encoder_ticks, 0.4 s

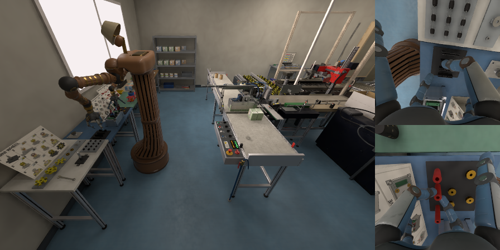R joints 66 79 -130 117 59 -61 -71, 484 -324 77, 0 1 -100, -70 72 0, 13, tips 0 -16 178, 129 0 171, 2 17 178, -131 0 169. L joints 73 104 -136 137 62 -50 -59, 386 387 196, 0 0 -100, 61 79 0, 37, tips 0 28 178, 146 0 158, 0 -28 179, -146 0 157. Torso joints 527. Base. Camera -602 1650 1101, -1 -82 -58, -100 1 0
2797,2951,574,3379,2722,1351,1237,13,0,-16,178,129,0,171,2,17,178,-131,0,169,2879,3228,502,3609,2757,1485,1380,37,0,28,178,146,0,158,0,-28,179,-146,0,157,527,0,0,2048

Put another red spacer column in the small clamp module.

2799,2959,581,3390,2730,1345,1238,0,0,0,169,130,0,170,-1,-7,163,-119,0,176,2879,3228,502,3609,2757,1485,1380,37,0,28,178,145,0,158,0,-28,179,-146,0,157,527,0,0,2048
